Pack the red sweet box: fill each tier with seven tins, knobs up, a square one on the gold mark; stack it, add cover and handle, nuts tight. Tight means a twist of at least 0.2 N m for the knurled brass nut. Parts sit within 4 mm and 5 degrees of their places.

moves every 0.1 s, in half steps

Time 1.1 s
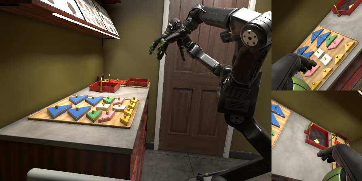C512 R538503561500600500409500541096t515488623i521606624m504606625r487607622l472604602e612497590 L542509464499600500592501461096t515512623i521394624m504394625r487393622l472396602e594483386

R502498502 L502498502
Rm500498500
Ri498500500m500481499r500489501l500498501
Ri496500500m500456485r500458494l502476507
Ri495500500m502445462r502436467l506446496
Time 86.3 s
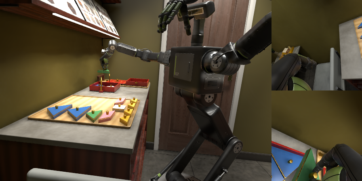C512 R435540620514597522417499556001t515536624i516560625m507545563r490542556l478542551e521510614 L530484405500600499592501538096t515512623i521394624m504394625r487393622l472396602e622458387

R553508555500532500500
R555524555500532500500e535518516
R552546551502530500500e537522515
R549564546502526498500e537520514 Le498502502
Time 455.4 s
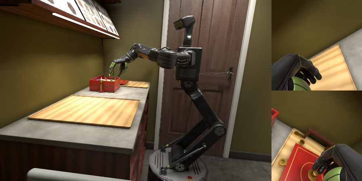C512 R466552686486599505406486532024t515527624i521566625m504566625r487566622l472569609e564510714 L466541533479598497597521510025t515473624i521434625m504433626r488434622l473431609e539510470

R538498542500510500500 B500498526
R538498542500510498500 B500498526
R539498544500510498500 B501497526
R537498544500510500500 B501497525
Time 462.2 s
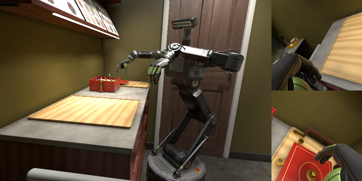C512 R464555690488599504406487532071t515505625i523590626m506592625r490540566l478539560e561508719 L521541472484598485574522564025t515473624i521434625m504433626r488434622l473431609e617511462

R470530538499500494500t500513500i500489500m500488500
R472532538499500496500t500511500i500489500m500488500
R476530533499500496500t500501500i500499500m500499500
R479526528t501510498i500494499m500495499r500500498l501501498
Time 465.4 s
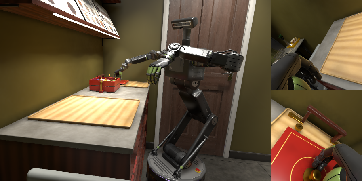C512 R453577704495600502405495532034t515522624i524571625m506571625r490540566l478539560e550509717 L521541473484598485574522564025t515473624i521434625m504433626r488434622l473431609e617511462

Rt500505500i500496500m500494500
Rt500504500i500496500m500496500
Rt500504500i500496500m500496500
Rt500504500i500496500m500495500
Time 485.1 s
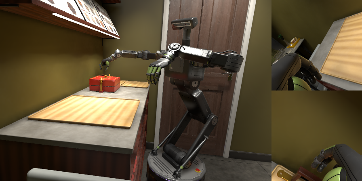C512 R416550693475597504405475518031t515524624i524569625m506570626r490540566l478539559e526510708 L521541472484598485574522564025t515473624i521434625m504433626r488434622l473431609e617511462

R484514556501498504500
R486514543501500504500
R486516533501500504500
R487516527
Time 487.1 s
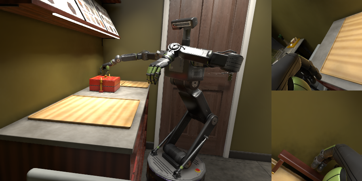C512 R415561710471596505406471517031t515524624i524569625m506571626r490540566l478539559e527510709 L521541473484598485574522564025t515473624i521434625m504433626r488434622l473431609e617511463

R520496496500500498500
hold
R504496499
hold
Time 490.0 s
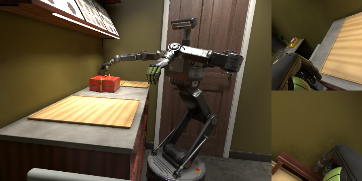C512 R411562711472596505405472517017t515524624i515568625m506544574r490540566l478539559e524512707 L520541473484598485574522564025t515473624i521434625m504433626r488434622l473431609e617511462

R492498501t500501500i500502500m500500501r500500501
R492498501m500500501
R492500499
R494500501
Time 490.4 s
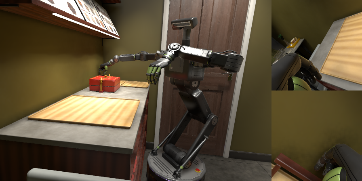C512 R409562711472596505405472517016t515525624i516569625m506544574r490540566l478539559e522513705 L520541473484598485574521564025t515473624i521434625m504433626r488434622l473431609e617511462

R496500501
R496500501
R498500498
R500498500
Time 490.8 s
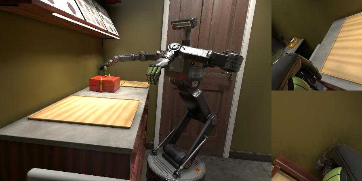C512 R408563711472596504405472517016t515525624i516569625m506544574r490540566l478539559e520514704 L520541472484598485574521564025t515473624i521434625m504433626r488434622l473431609e617511462

hold
R502498500
hold
hold
hold
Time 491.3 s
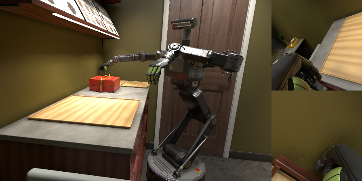C512 R408563711472596505406472517016t515525624i516569625m506544574r490540566l478539559e520514704 L520541472484598485574521564025t515473624i521434625m504433626r488434622l473431609e617511462

R502498500
R502500500
R502504502
R502506502
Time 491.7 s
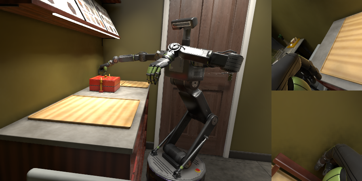C512 R408564712472596505406472517016t515525624i516569625m506544574r490540566l478539559e520514704 L521541472484598485574522564025t515473624i521434625m504433626r488434622l473431609e617511462

R502506500
R502506500
R502506500
R504506499
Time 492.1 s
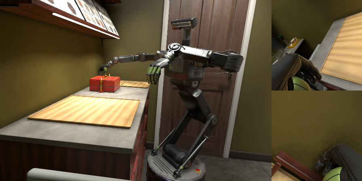C512 R407566712472596505406472517016t515525624i516569625m506544574r490540566l478539559e519515704 L521541472484598485574521564025t515473624i521434625m504433626r488434622l473431609e617511462

R504506499
R502504500
R502504500
R504502499
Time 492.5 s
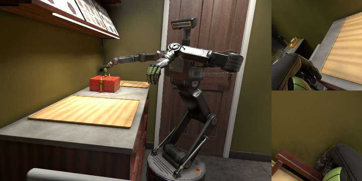C512 R407568712472596505405472517016t515525624i516569625m506544574r490540566l478539559e519516703 L521541472484598485574522564025t515473624i521434625m504433626r488434622l473431609e617511462

R504500499
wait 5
R502496498
hold
hold
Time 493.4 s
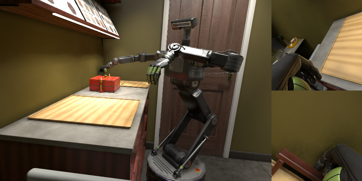C512 R407569712472596505405472517016t515525624i516569625m506544574r490540566l478539559e519516703 L521541472484598485574521564025t515473624i521434625m504433626r488434622l473431609e617511462

hold
Rt500504500i500497500
R502496498
Rt500504500
Rt499504500i499497500
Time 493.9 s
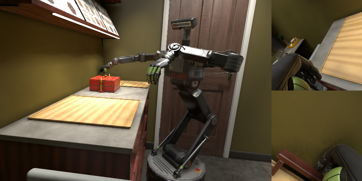C512 R407569712472596505405472517011t515529624i516566625m506544574r490540566l478539559e519516703 L521541472484598485574521564025t515473624i521434625m504433626r488434622l473431609e617511462

Ri499497500
Rt500501500i500497500
Rt501503499m500500499r500500499
R502496500t501508498i501493498m500500497r500500497l501500498
Rt501512496i502489496
R502496500m500500497r500500497l501501497
Rt501512497i502489497m500500497r500500497
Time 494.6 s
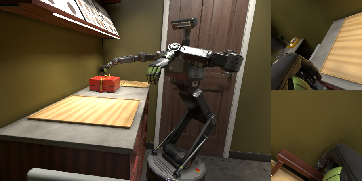C512 R407569712472596505405472517008t515531624i516564624m506544571r490540563l479540557e519516703 L521541473484598485574521564025t515473624i521434625m504433626r488434622l473431609e617511462

Rm500500497r500500497l501500498
Rm500500497r500500497l500500498
Ri501489497m500500497r500500497l500500498
hold
Rm500500497r500501497l500501498
hold
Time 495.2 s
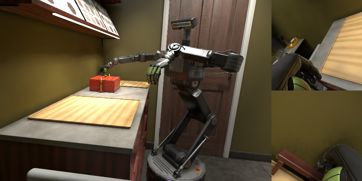C512 R407568712472596505405472517008t515531624i516564625m506544566r490540558l479540553e519516703 L521541472484598485574521564025t515473624i521434625m504433626r488434622l473431609e617511462

Rm500500497l500501498
hold
R502494500m500501498r500501499l500501499
R502492500
R504490499
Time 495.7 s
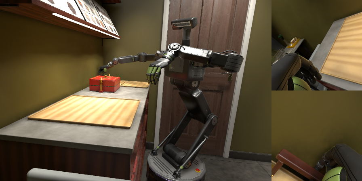C512 R407568712472596505405472517008t515531624i516564625m507545563r490542557l478542551e519516703 L521541472484598485574521564025t515473624i521434625m504433626r488434622l473431609e617511462

R504488499r499501499
R506486499
R508486499
R510488498
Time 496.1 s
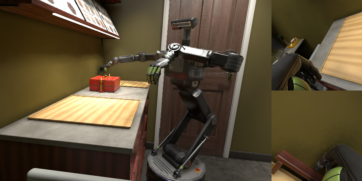C512 R408566712472596505405472517008t515531624i516564625m506545563r490542556l478542551e520515704 L521541472484598485574522564025t515473624i521434625m504433626r488434622l473431609e617511462

R511488496
R511488496
R510492498
R508494499t500508497i501491497r500501500
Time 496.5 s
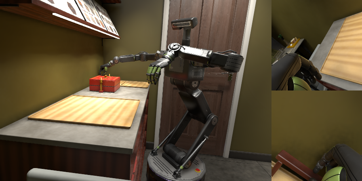C512 R409565711472596505406472517002t516536623i516561624m507545562r490542556l478542551e521514705 L521541472484598485574522564025t515473624i521434625m504433626r488434622l473431609e617511463

hold
hold
hold
hold
R502498500
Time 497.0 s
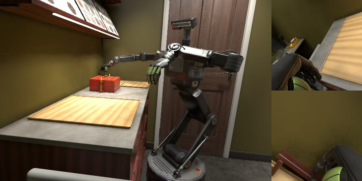C512 R410565711472596505405472517002t516536623i516561624m507545562r490543556l478542551e522514705 L521541472484598485574521564025t515473624i521434625m504433626r488434622l473431609e617511462

R502500500
R502500498
hold
Rt499507498i502490497
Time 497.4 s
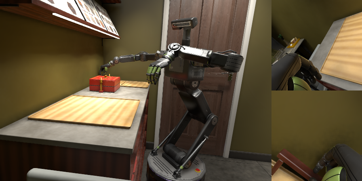C512 R409565711472596505406472517002t516536623i516561624m507545562r490543556l478542551e521514705 L521541473484598485574521564025t515473624i521434625m504433626r488434622l473431609e617511462

R504496499
hold
R504498499t499505499i501492498
Rt499502499i500498499
Rt500499500i500501500
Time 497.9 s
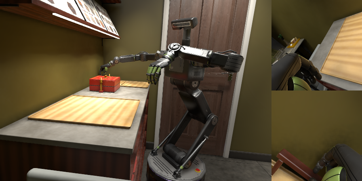C512 R410565711472596505406472517002t516536623i516561625m507545562r490543556l478542551e522514705 L521541472484598485574522564025t515473624i521434625m504433626r488434622l473431609e617511462

R502498500t500497500i500504500
Rt500497500
hold
hold
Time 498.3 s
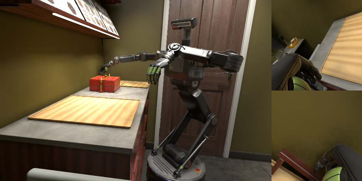C512 R410566711472596505406472517007t516533623i516565624m507545562r490543556l478542551e521514705 L520541472484598485574521564025t515473624i521434625m504433626r488434622l473431609e617511462

hold
hold
hold
hold
hold
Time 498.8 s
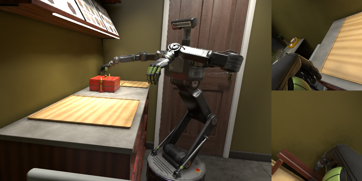C512 R410566711472596505406472517008t516532623i516565625m507545562r490543556l478542551e521514705 L520541473484598485574521564025t515473624i521434625m504433626r488434622l473431609e617511462

hold
hold
Ri500499500
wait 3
Rt500494500i500504500m500499503r500499502l500499501
R502494500t499491501i499505500m500499507r500500504l500500503
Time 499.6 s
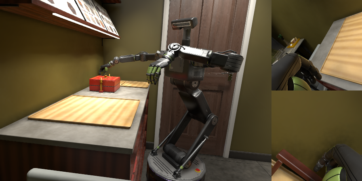C512 R410566711472596505405472517011t516530623i516566625m507544564r490542557l478541552e521514705 L520541473484598485574521564025t515473624i521434625m504433626r488434622l473431609e617511462

R502492500i499505501m500499509r500499504l500499504
R502492500500502498500r500497504l501497504
R502492498499504492500m500500505r500498504l501498505
R500494498498506488500r500499505
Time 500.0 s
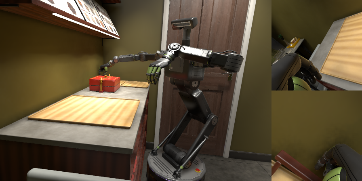C512 R409565711476597504405476519018t515523624i515571626m507543573r490540563l479539557e520514704 L521541473484598485574522564025t515473624i521434625m504433626r488434622l473431609e617511462

R500494498497506486500
R500494500497506484500l500500501
R502494500497506484500r500500501l500500501
R502494498498506488500
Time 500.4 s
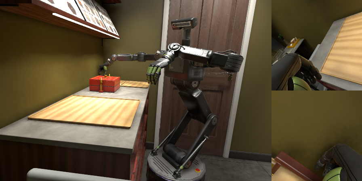C512 R409565711486599503404486523019t515523624i515571626m507543574r490540566l479539559e516516701 L520541472484598485574521564025t515473624i521434625m504433626r488434622l473431609e617511462

R502494500499504492500
hold
hold
hold
R502498500
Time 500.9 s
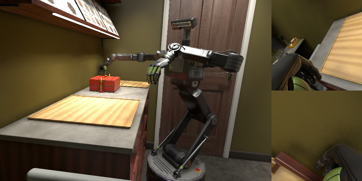C512 R409564711490599502404489525019t515523624i515571626m507543574r490540566l478539560e514516699 L521541473484598485574522564025t515473624i521434625m504433626r488434622l473431609e617511462

R502500500
R502502498
R500504500
R500504500
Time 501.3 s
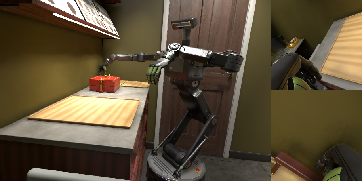C512 R409565711490599502404490525019t515523624i515571626m507543574r490540566l479539560e514516699 L521541472484598485574522564025t515473624i521434625m504433626r488434622l473431609e617511463

R502502500
R504502497
R504504499
hold
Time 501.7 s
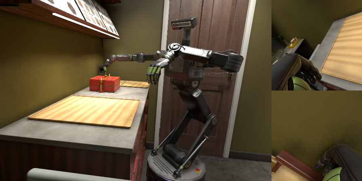C512 R409567711490599502404489525019t515523624i515571626m507543574r490540566l478539560e514517699 L521541472484598485574521564025t515473624i521434625m504433626r488434622l473431609e617511463

R502500500
R502500498
hold
hold
Rt500501501i500497500
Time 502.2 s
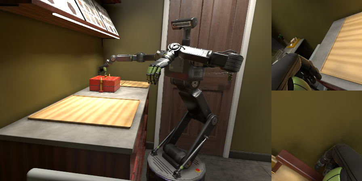C512 R409568711490599502404489525019t515523624i515570626m507543574r490540566l479539560e513517699 L521541472484598485574521564025t515473624i521434625m504433626r488434622l473431609e617511462

Rt500504501i500494500
R502496500t500504500
Rt500506500i500494500
Rt500506500i501494500
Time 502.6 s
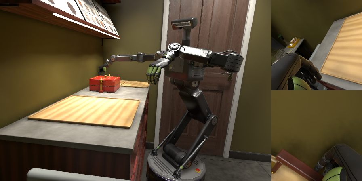C512 R409568711490599502404489525011t515528625i515564626m507543574r490540566l479539560e513517699 L521541472484598485574521564025t515473624i521434625m504433626r488434622l473431609e617511462

Ri501494500
Rt500502499i501496499
Rt501511496i502487495m500500499r500500499l500500499
Rt502521492i504479491m500500497r500500497l501500497
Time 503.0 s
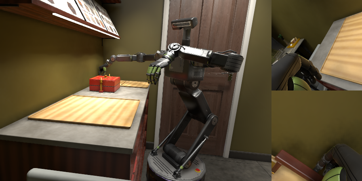C512 R409568711490599502404489525008t515529624i516561625m507543573r490540565l478539559e513517699 L521541473484598485574522564025t515473624i521434625m504433626r488434622l473431609e617511462

Rt502527490i504475490
Ri503477490m500500497r500500497
Ri502476490m500500497r500500497l501500498
R502494500t504525491m500500497l500500498
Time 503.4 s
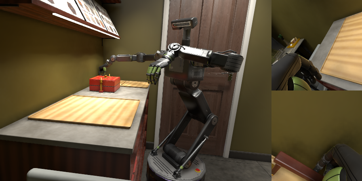C512 R409568711490599502404489525007t514530624i517561625m507544569r490540562l479539556e513517699 L521541472484598485574521564025t515473624i521434625m504433626r488434622l473431609e617511462

Rm500500497r500500497l500500498
Rm500500497r500501497l500500498
hold
Rt506525491m500500497r500501497l500501498
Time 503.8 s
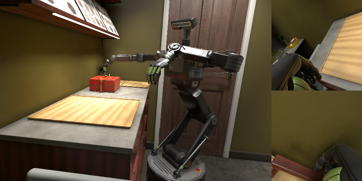C512 R409568711490599502404489525007t514530624i519561625m507544566r490541559l479539554e513517699 L521541473484598485574521564025t515473624i521434625m504433626r488434622l473431609e617511462

hold
hold
Rm500501498r500501499l500501499
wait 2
Rt506526491m500501500r500501499l500501499
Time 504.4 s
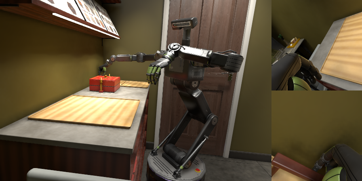C512 R409568711490599502404489525008t515530624i519561625m507545563r490542557l478541552e513517699 L521541472484598485574521564025t515473624i521434625m504433626r488434622l473431609e617511462

R502494500
R502492500
R502490498
hold
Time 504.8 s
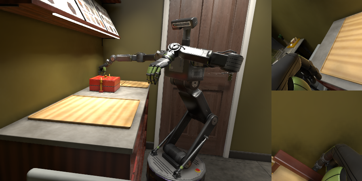C512 R408567711490599502404490525008t518530624i519561626m507545563r490543556l478542551e513517698 L521541472484598485574521564025t515473624i521434625m504433626r488434622l473431609e617511462

R504492499
R504492499
hold
R502492500
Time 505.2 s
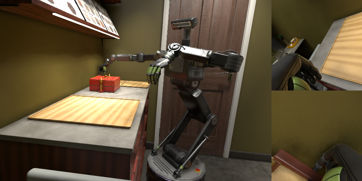C512 R408566711490599502404489525008t518530624i519561626m507545563r490543556l478542551e513517699 L521541472484598485574521564025t515473624i521434625m504433626r488434622l473431609e617511462

hold
hold
hold
R504494497
R504492497
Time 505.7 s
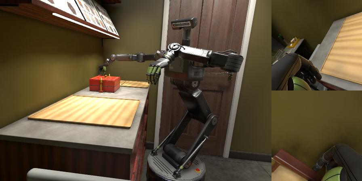C512 R408566711490599502404489525008t518530624i519561626m507545563r490543556l478542551e513516699 L521541473484598485574521564025t515473624i521434625m504433626r488434622l473431609e617511462

R504488499
R504484499
R504480499t505525490
R504480499
